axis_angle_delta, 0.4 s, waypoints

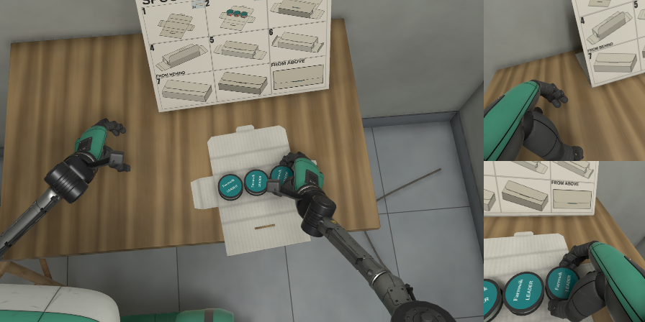R 466 -366 21, 20 41 -89, 90 -43 0, 53, tips 16 14 124, 24 81 125, 6 82 125, -10 43 55, -22 42 51. L 536 -12 79, 12 -39 -91, -98 -19 -5, 73, tips 15 -3 124, 24 -91 126, 6 -91 125, -10 -41 66, -21 -39 60. Base. Camera 63 -249 1241, 35 -2 -94, -7 -100 0

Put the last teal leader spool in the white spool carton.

right position: 0.0 0.0 0.1; rotation: -0.24 0.89 -0.38 0.1; gripper: 6.1; thumb: 0.0 -0.5 0.0; index: 0.0 0.5 0.0; middle: 0.0 0.5 0.0; ring: 0.0 0.0 0.0; little: 0.1 0.0 0.0
left position: 0.0 0.0 0.0; gripper: 7.3; thumb: 0.0 0.0 0.0; index: 0.0 0.0 0.0; middle: 0.0 0.0 0.0; ring: 0.0 0.0 0.0; little: 0.0 0.0 0.0
base: 0.0 0.0 0.0
